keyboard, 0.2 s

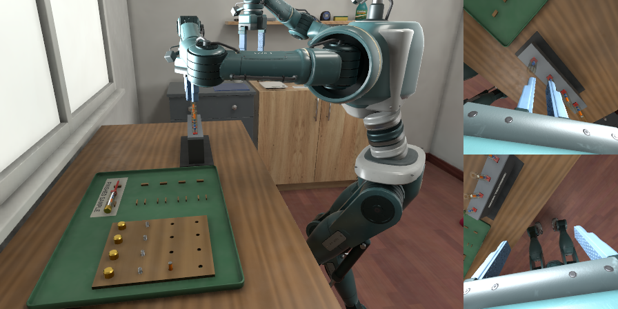R 71 110 1210, 0 100 0, 55 0 84, 110. L -126 232 1056, 0 100 0, -67 0 75, 20. Base. Camera 442, 0 38 93, 100 0 0

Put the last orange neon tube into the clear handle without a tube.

L> r1 s45
